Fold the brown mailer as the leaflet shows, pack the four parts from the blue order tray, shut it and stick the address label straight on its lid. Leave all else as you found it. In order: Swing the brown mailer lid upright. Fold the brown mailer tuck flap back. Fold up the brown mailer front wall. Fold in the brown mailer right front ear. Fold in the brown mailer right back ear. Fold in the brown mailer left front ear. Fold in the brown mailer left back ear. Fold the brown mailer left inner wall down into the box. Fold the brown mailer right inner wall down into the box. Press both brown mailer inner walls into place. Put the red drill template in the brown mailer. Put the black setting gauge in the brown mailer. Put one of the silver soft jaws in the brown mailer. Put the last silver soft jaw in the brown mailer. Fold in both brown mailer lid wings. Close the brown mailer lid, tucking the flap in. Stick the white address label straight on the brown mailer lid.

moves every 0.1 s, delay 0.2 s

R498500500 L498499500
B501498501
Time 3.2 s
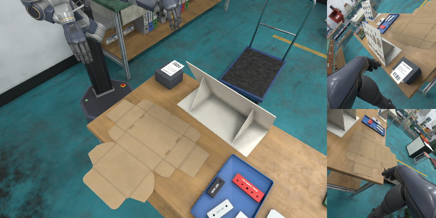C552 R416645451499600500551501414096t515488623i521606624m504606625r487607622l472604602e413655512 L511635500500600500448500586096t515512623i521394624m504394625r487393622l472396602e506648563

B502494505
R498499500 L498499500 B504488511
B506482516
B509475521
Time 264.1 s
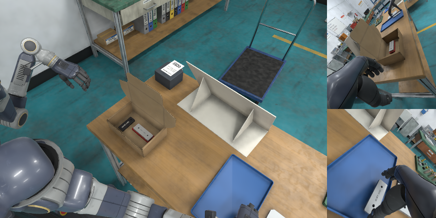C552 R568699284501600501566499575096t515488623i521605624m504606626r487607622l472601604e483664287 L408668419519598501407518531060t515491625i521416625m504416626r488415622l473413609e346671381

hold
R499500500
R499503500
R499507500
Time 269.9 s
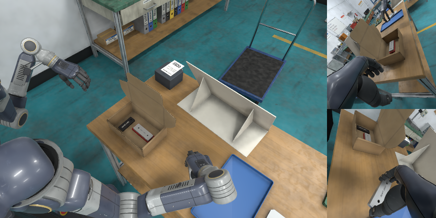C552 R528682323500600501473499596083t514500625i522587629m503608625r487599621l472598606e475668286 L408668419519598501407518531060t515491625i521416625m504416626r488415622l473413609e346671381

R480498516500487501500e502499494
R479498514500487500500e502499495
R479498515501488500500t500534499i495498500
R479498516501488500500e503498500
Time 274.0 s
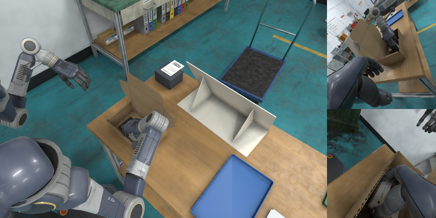C552 R471704371498600502415497552083t514498625i521585629m505607626r487598622l472598606e474669289 L408668419519598501407518531060t515491625i521416625m504416626r488415622l473413609e346671381

hold
hold
Rt501518502i498501500m502486502r501496501
R499501500t500499500i500501500m500499500r500500499
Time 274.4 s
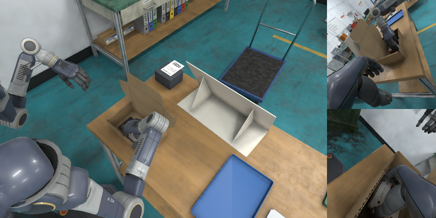C552 R471704371498600503415497552083t514498625i521585629m505607626r487598622l472598606e474669289 L408668419519598501407518531060t515491625i521416625m504416626r488415622l473413609e346671381

R498501500t500498500i500502500m500499500r500502500l500501499
R497499501t500498500m500499500r500503500l500502499
R497492501t500498500r500505500l500503498
R498487500t500498500i500502500r500504500l500503498
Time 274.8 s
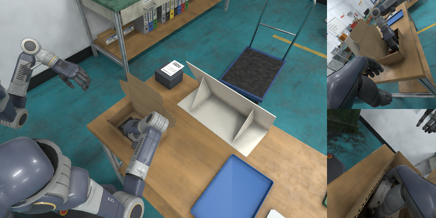C552 R471704371498600502415497552088t514495625i521586629m504608625r487599622l472599605e474669289 L408668419519598501407518531060t515491625i521416625m504416626r488415622l473413609e346671381

R499490499t500497499i500502499r500503500l500503499
Rt501495499i500510498r500505500l500503498
Ri500514497l500502499
Rt501497499i500516496
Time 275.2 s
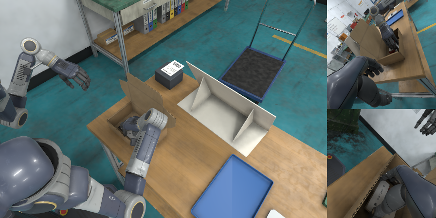C552 R470700371498600501415498552091t514491624i521587629m504607626r487604622l472603603e475668290 L408668419519598501407518531060t515491625i521416625m504416626r488415622l473413609e346671381

R500499499i500511497l500501500 L500499499
R500495499i500508498e502495500 L500495499e498495501
R499488499t500499500e502488500 L500488499e498488501
R499481499e501482500 L499481499e499482501
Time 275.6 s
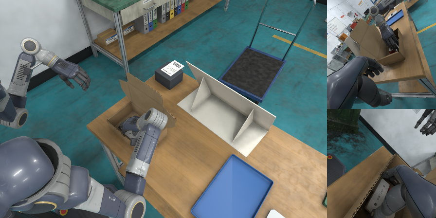C552 R470699371498600501415498552096t515488623i521602625m504607626r487607621l472605602e476667290 L408667419519598501407518531060t515491625i521416625m504416626r488415622l473413609e346670381

R500476499e502479501 L499475499e498478503
R500475499i500501500r501500500e502478501 L500474499e498477504
R500476499e501479501 L500477499e499478502
R500478499e501479501 L500479499e500479500
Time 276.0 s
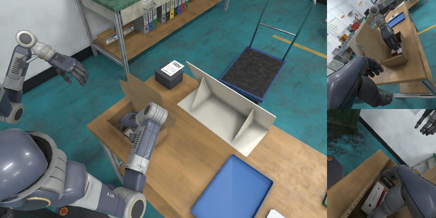C552 R470689371499600501415498552096t515488623i521606624m504607626r487607621l472604602e476659290 L408657419519598501407518531060t515491625i521416625m504416626r488415622l473413609e345661382

R499480499e501479500 L500479499e500480499
R499480499e501479500 L499479498e500480499
R500479499e500480500 L499479498e500480500
R500482499e499480500 L500483499e501481497
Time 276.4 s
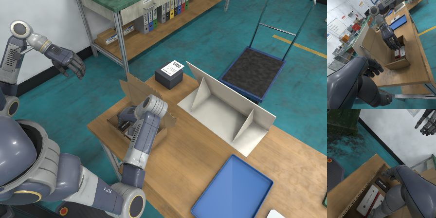C552 R470680371498600501415498552096t515488623i521605625m504607626r488607621l472604602e476649290 L408647419519598501407518531060t515491625i521416625m504416626r488415622l473413609e345652382

R499490499e498484499 L500490499e502485494
hold
hold
hold
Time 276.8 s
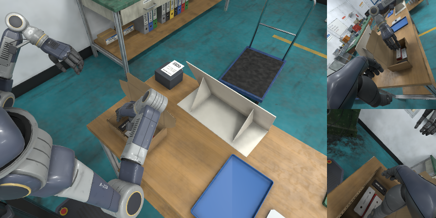C552 R470675371498600501415498552096t515488623i521605625m504607626r488607621l472604602e476643289 L408643419519598501407518531060t515491625i521416625m504416626r488415622l473413609e346645380

R500498499
hold
B496500500
B485500500
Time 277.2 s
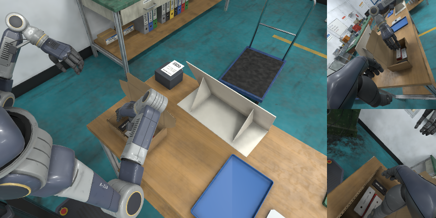C552 R470675371498600501415498552096t515488623i521605625m504607626r488607621l472604602e476643289 L408643419519598501407518531060t515491625i521416625m504416626r488415622l473413609e346646381

B470500500
B458500500
B455500501
B462500501
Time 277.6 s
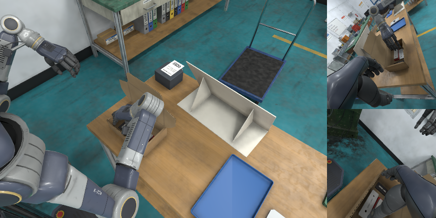C552 R463675364498600501415498552096t515488623i521605625m504607626r488607621l472604602e467643281 L401643411518598500407517531060t515491625i521416625m504416626r488415622l473413609e338646372

R502501501 B476500500
hold
hold
hold
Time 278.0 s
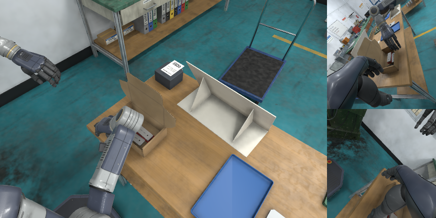C552 R452674353499600502415498552096t515488623i521605625m504607626r488607621l472604602e460643273 L390642401520598502407518531060t515491625i521416625m504416626r488415622l473413609e329646364

hold
hold
hold
hold
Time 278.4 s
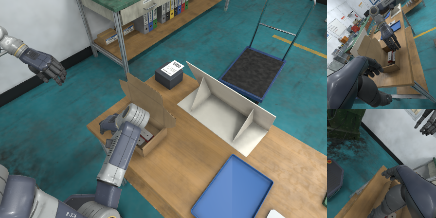C552 R455675356498600501415498552096t515488623i521605625m504607626r488607621l472604602e460643273 L393643403519598501407517531060t515491625i521416625m504416626r488415622l473413609e330646365

hold
hold
hold
R511495492500506504500t500502501i500499501r500497500l500498501 L510499505496496499500l500501500
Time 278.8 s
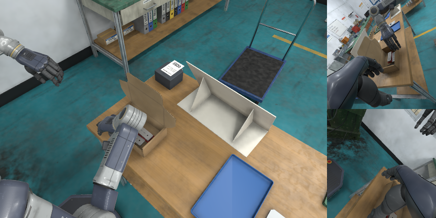C552 R454675355498600501415498552096t515488623i521605625m504607626r488607621l472604602e460643273 L392643403519598501407518531060t515491625i521416625m504416626r488415622l473413609e330646365

R523491484499512507500t500508502i500495501m500497500r500495500l500497502 L519499510492492499500m500501500r500501500
R528490483499514509500t500502501i500498501m500499500 L524500512491491499500t500499500i500501500
R528491485498514509500t500513503i500493502m500494500r500496500l500497502 L525501513491491498500t500500499i500501500
R528492487498514509500t500502500i500498500m500497500l500499501 L524501514491491498500t500495500i500503500m500502499
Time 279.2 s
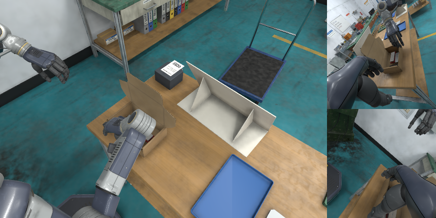C552 R462672351490599501424491564096t515492624i521601625m504605626r488602621l472602604e458644270 L399643407520598493404521520059t515490625i521416625m504416626r488416622l473414609e330644370

R527492488498514509500t500503500i500496500m500496500r500496500l500497502 L523501514491491499500t500500499i500501500m500501499l500501500
R526492489498514508500m500496500 L522501513491491498500t500500501
R525492489499513508500i500497500r500495500l500496502 L520501513492491498500t500501500r500501500
R525492491499513508500m499496500 L519501513492491498500
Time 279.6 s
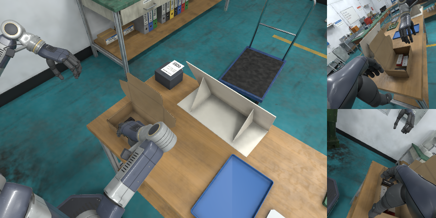C552 R474669345476597503441484579087t515497625i521597626m505600626r488598621l472598606e459643268 L410644413523595481403524504056t515489624i521418625m504418625r488416622l473415609e333642376

R525492493498514508500t500500499i500497500m499496500r500495500 L518502513491491498500
R524492495498514509500t500503500i500497500m500495500l500497501 L518503512491491499500e504496510
R524493496499514509500m500495500r499496500l500496502 L518503511491491499500t500499500i500501500r500501500l500501500
R524494497499514508500t500504500i500497500m500495500l500497501 L517503510491491498500
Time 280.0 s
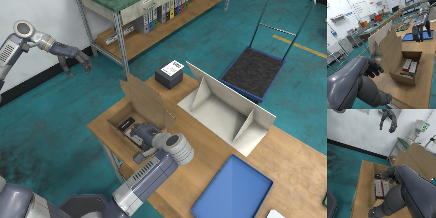C552 R485665342464593507462479590081t515498625i521593626m504595626r488593621l472595607e462642267 L419645418528592471404525487056t515489624i521418625m504418625r488417622l473415609e336641381

R522494498498514508500m500495500r500496500l500496501 L516503509491491498500
R521494500498514509500t500503500i500497500m500496500e509494498 L516504508491491498500m500501500
R521494501499514509500t500503500i500497500m500495500r500495500l500496501 L515505509492491499500m499500500r500501500
R520495502499514508500 L514505509492491499500m500501500
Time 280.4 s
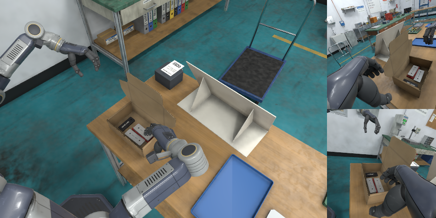C552 R495663342454588514485477596073t515502625i521590626m504589626r488589621l472590609e465640266 L427646422534586462407524471055t515488624i521418625m504418625r488418622l473416609e339640383

R519495504499514508500t500503500i500497500m500496500r500496500l500497500 L514504508491491498500t500499500m500500501l499501500
R518495506499513508500t500503500i500497500r500498500l500498500 L513504507491491498500t500495500i500503500m500501500
R518494508498513508500i500497500m500498500r500498500l500498500 L512505507491491499500t500499500i500501500m499500500r500501500
R520494510498514508500t500503500i500497500 L512505507491491499500m500501500
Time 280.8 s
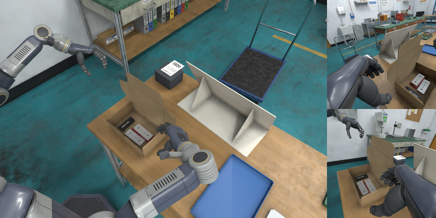C552 R504660344447581523509478597065t515505625i521587626m504584626r487584621l472586609e467638267 L434648426541580456413520455053t515487624i521419625m504418626r488418622l472417609e342640384

R523494511499514509500t500503500i500497500m500498500r500498500 L511505507491490499500t500501500m500501500
R524494513499514509500t500503500i500497500r500499500l500499500 L510506506491491499500
R524494514499514508500t500503500i500497500m500498500r500498500l500498500 L509507506491491498500t500499500r500501500l500501500
R522494515499514508500t500503500r500499500 L509506505491491498500i500501500m500501500
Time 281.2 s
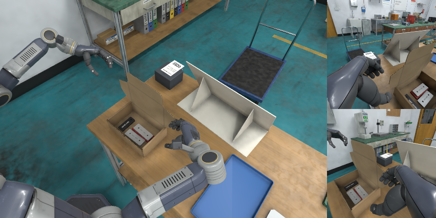C552 R514658350442574533532483593059t515509625i521583626m504582626r487583621l472585609e472635269 L440651429548573451420513441052t515486624i521420625m504419625r488419622l472417609e344640385

R520495514498514508500t500504500i500498500m500498500r500498500 L508506505491491499500
R516496512498514508500t500502500 L508507504491491499500
R512496510499515508500t500509499i500494499m500496499r500498500l500499500 L508507503492492499500r500502500l500502500
R507497509499514508500t500501500i500499500m500499500 L508507501495494499500t500495500i500503500m500501500
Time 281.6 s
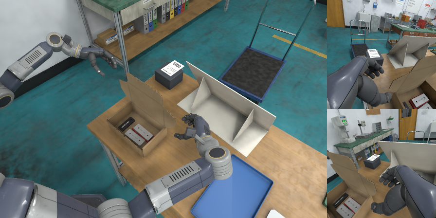C552 R523655356441567544553491585053t515512625i521580626m504580626r487581621l473583609e475633273 L445654431556564448429505430050t515486624i521420625m504420625r488420622l472418609e347641383

R502499508499512507500t500508499i500495499m500496499r500497500l500497500e495504498 L508507498498497499500t500497500m500503500r500503500l500503500e502499501
R496503508499508504500t500499500i501500500m500500501l500497500 L510509494t500494500i500503500m500502500
R490507510t500506499i500496500m500498500r500496500l500495500 L511512491t501487498i500507499m500505499r500504500l500504500
R485513514t500501500i500499500m500498500l500497500 L513514487t500498500i500502500m500501500r500503500
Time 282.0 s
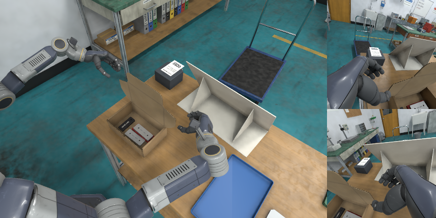C552 R525655361443562554567498574043t515518624i521576625m504577625r487578621l473580609e472635272 L449657431560561448433502426044t515482624i521423626m504422625r488423622l472421609e348641383

R483518516t500506499i500497499r500496500l500496500 L514514485t500493499i500506500m500504500r500504500l500504500
R480521516t500501500i500498500m500497500 L513514483t499504501i500501501l500502500
R478522514t500507500i500496500m500498500 L512514483t500497500i500502500m500501500
R485514508t501516497i500491499m500495499r500499500 L507508490t500504501i500499500m500501500
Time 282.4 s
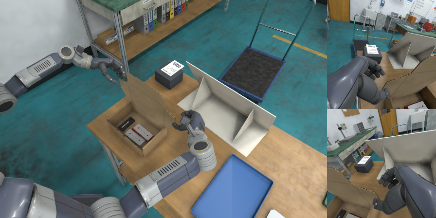C552 R518663368443562554567498574037t515522624i521573625m504575625r488574621l473576609e468638275 L456664424560561448433502426032t515475624i521429626m504426625r488427622l472425609e350643379

Rt500502500i500499500m500499500 Lt500503500
R499499500t499494501i500503501 L499499499
Ri500505501m500501501
R499499499
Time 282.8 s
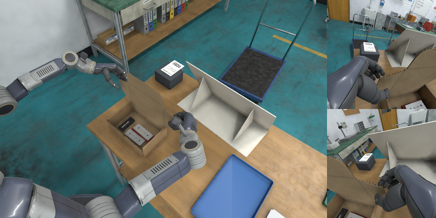C552 R515667370443562554567498574029t515527623i521570625m504572625r488573621l473575609e465640275 L458666422560561448433502426036t515478624i521428626m504427625r488427622l472425609e351644378

Rt500498500
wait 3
Rt500504500i500496500m500495500r500496500l500496500 L499499500t500496500i500505500m500504500r500504500l500504500
R500499500t500512500i500488500m500490500r500488500l500488500 L499499501t500488500i500510500m500511500r500509500l500512500
Ri500488500m500487500r500488500l500488500 Li500513500m500512500r500512500l500512500
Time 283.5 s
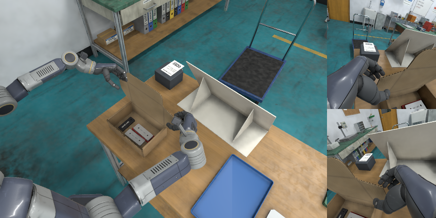C552 R515667370443562554567498574036t515522624i521572625m504572626r488573621l473575609e465640275 L457666422560561448433502426036t515479624i521428626m504427625r488427622l472425609e351644378

Rt500511500i500488500m500489500r500488500l500488500 Lt500489500i500511500m500512500r500512500l500511500
Rt501502499i500498499m500498499r500494500l500494500 Lt500497500m500505500r500505500
Rt501507498i500495499m500498499 Lt500497500m500504500r500504500
Rt500501500i500499500r500499500l500499500 Lt500500499i500502500m500501500
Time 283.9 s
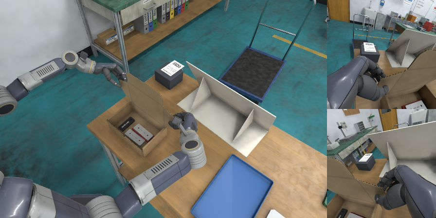C552 R515667371443562554567498574010t515534624i521559626m504559626r487559622l472561609e466640275 L457666422560561448433502426010t515466624i521442626m504441625r488441622l472439609e351644378

Rt500503500i500496500m500497500 Lt500495498i500504498m500502499l500501500
Rt501506498i500495498m500497499 Lt500499500i500501499m500501500
Rt500499500i500499500m500501500 Lt500495499i500503499m500501500r500502500l500502500
Rt500503500i500498500m500499500r500495500l500497500 Lt501491497i500505498m500502499r500506500l500506500
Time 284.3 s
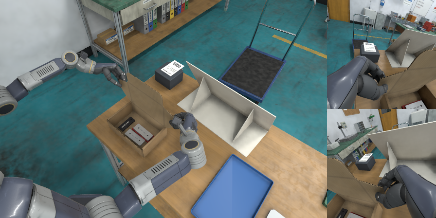C552 R515667370443562554567498574005t515537624i521556625m504557625r487557622l472559609e466640275 L457666422560561448433502426004t515463623i521446625m504443625r488443622l472441609e351644378

Rt500508498i499496499m500498500l500495500 Lt501488496i499506498m500503498r500499500l500499500
Rt501511496i499494498m500497499r500501500l500501500 Lt501491497i499506498m500502499r500504500l500504500
Rr500497499l500497500 Lr500503499
Rt501510497i500493498m500497499l500497500 Li500507498m500502500r500503499
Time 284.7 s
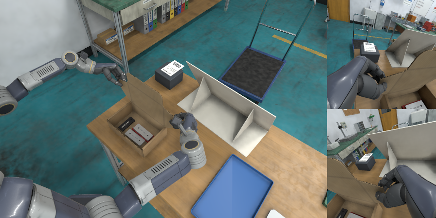C552 R515667370443562554567498574000t515540623i521554625m504556625r487554622l472556609e466640275 L458666422560561448433502426000t515460623i521446625m504445624r488445622l472443609e351644378

Rr501497499 Lt501491497i500507497r500503499l500502500
Rr501497499 Lm500503499r500502499
Rt501511496l500498500 Li499507497l500501500
Ri499493497m500497499r500498499 Lt501490497
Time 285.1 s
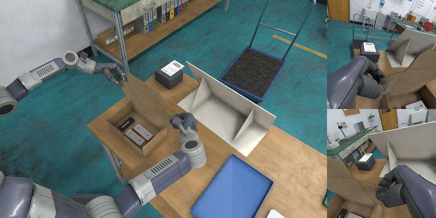C552 R515667370443562554567498574000t515540623i521553625m504555625r488553622l472552609e466640275 L458666422560561448433502426000t515460623i521447624m504446624r487448622l472448609e351644378

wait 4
R498499499
hold
hold
hold
R497499497501505500500 L497500497500495500500
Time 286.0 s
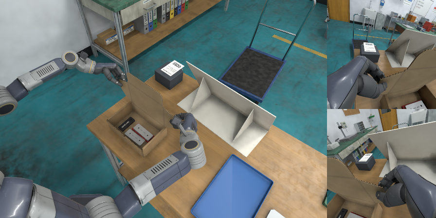C552 R515667370443562554567498574000t515540623i520554625m504555625r487553621l472552609e465640275 L458666422560561448433502426000t515460623i520447625m504446624r487448622l472448609e351644378

R495499495501511500500 L496501495500490499500
R494499494501513500500 L495500493500488499500
R494499495501512500500 L494500492500488499500
R494499496501512500500 L495501493501488499500
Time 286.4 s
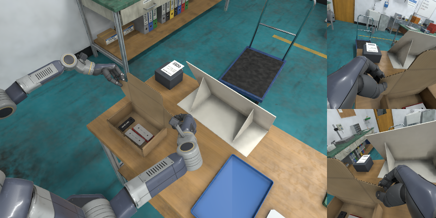C552 R514667369449562560575497566000t515540623i520553625m504555625r487553621l472552609e458644273 L457666422565561454441503420000t515460623i520447625m504446624r487448622l472448609e349647371

R494499496501512500500 L496500494501487499500
R493500496501512500500 L496500494500487499500
R493500496501512500500 L496500493500488499500
R492500496501512500500 L496500493500488499500
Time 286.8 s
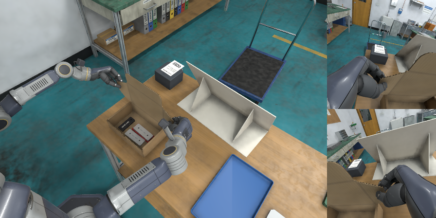C552 R512667368461561569586496551000t515540623i520553625m504555625r487554622l472552609e447648271 L455666420573560469457505410000t515460623i520447624m504445625r487447622l472448609e348650359

R492500496501512500500 L496500493500488499500
R492499497501511500500 L497500493500489499500t500490496i500507498m501504498l500501500
R492499497501510500500 L498500493499490499500
R492500498501509501500 L498501492499491499500
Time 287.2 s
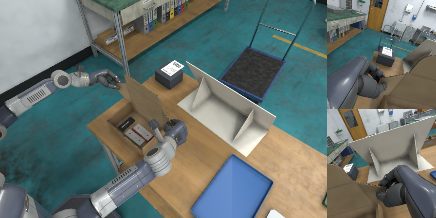C552 R510667367475560576594495534000t515540623i520553625m504556625r487555622l472552609e436650270 L454666418578560483475505403000t515460623i520447624m504445625r487447622l472448609e348651349

R492500498501509501500 L498501492499491499500
R491500499500509501500 L499501492499491499500
R491500500500509501500 L499501492499491499500
R491500500501509501500m501495498r501497499 L499501491499491500500
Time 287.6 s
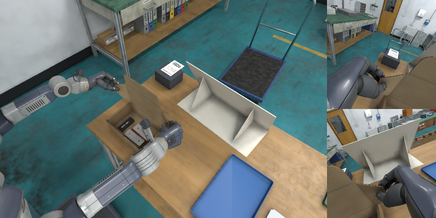C552 R508667365487559579598495520000t514540623i520553625m504556625r487555622l472552609e428651270 L453666416581559494489505401000t515460623i521447625m504445625r487447622l472449609e347651344

R491500500501509501500 L500501491499491500500
R491500500500509501500 L501501491499491499500
R491499501501509501500 L501501492499491499500
L501501494
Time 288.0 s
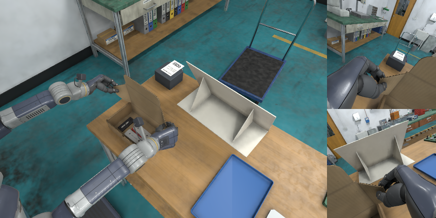C552 R506667365498559581600496506000t514540623i520553625m504555625r488555622l472552609e423651268 L453667413581558505504504400000t515460623i521447625m504445625r487447622l472449609e346651342

R496499501500501500500 L501501497500498500500
hold
Lt501491497i500508497m500505498r501500500
L500501497
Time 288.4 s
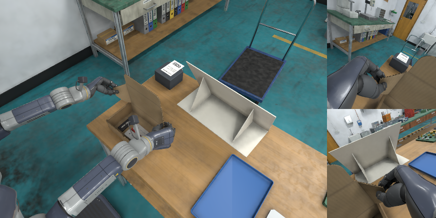C552 R505667365503559581600496499000t515540623i520553625m504555625r488554622l472552609e422651268 L453667412581558511511504401000t515460623i521447625m504445625r487448621l472449609e346651342

R495499500500501500500 L500501494500498500500
R492499500500503500500t503511497r500499499 L500500490500496500500
R490499500501504501500 L500500489499495500500
R491499501501505501500 L501500491499495500500
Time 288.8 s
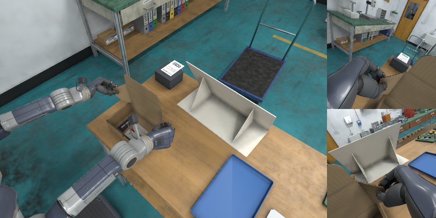C552 R504667365505559581600496497000t515540623i520554625m504555625r488554622l472552609e420651267 L453667411581558513514504401000t515460623i522447625m504446625r488447622l472449609e346651341

R492499502500505500500 L502501492500496500500r500501499
R492499503500504500500 L503501492500496500500
R491500503500504500500t502510496m500495497r500501500 L503501492499495500500
R491499503500504500500 L503500492499496500500
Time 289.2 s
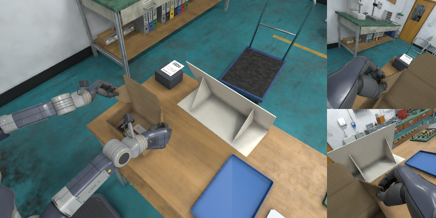C552 R501667365510558581599497489000t515541624i520555625m504555625r488554621l472552609e419651267 L453667408580557520522503402000t516460623i522446625m504447624r488448621l472449609e346651343

R492499503501503500500 L503500492500497500500
R493499503501502500500 L503500493501498499500
R492500504500501500500 L504500493i498510496m500501499
R492500504500501499500 L504501492500500500500
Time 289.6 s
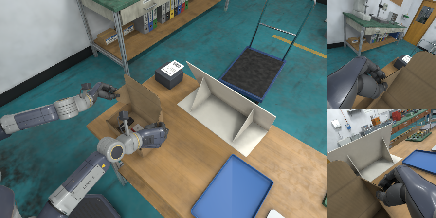C552 R499667366515557580599497483000t516541624i520555625m504554624r488555621l472552609e418651266 L454667406578557525528503404000t516461623i522446626m504448624r488449621l472449609e347651346

R492499504501501499500i500490497m500498500 L504501492500499500500
R491499504501501500500 L505501493500499500500
R492499504500501500500 L505501493500499500500
R493499505500501500500 L505501493
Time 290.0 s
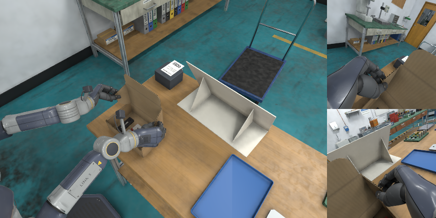C552 R497667367518557580598497480000t516540624i521556626m504553624r488555621l472552609e418651266 L455667404578556527531503405000t516461624i520445626m504448623r488448621l472449609e348651348

hold
Lt497490496i500511496
Rt499512495i500490496m500500499
hold
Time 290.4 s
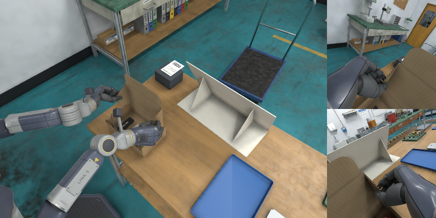C552 R496667368520557580597497478000t517540624i521557626m504553624r488555621l472552609e419651266 L457667403578555529533504406000t517461624i521444626m504448623r488448621l472449609e349651350

R497500502
R494501501501499499500 L500502495500502500500
R492502500502499498500t498510496m500498500 L498504494501502499500
R492503499502499498500 L497505493501502499500
R493503498502499498500 L498505493501503500500
R493504499502498498500 L498505493501503499500
